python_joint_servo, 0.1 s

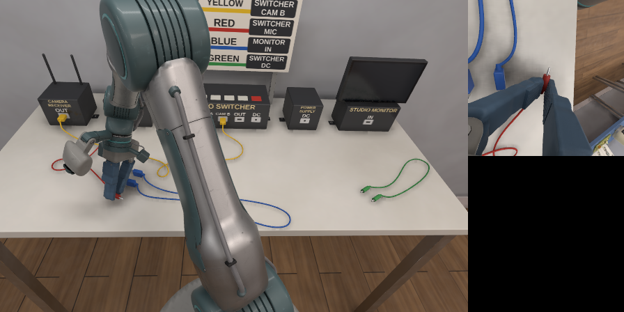R joints -52 27 109 27 59 -46, 233 420 33, -44 7 -90, -89 13 44, 7. Torso joints 34. Base. Camera -135 -13 637, 71 19 -68, 31 -95 5
arm.servo_j([-0.914, 0.477, 1.909, 0.463, 1.037, -0.810])
arm.gripper.move(0.007)
torso.move(0.034)
base.move(0.000, 0.000, 0.000)

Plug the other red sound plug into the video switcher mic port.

arm.servo_j([-0.908, 0.460, 1.887, 0.413, 1.064, -0.817])
arm.gripper.move(0.003)
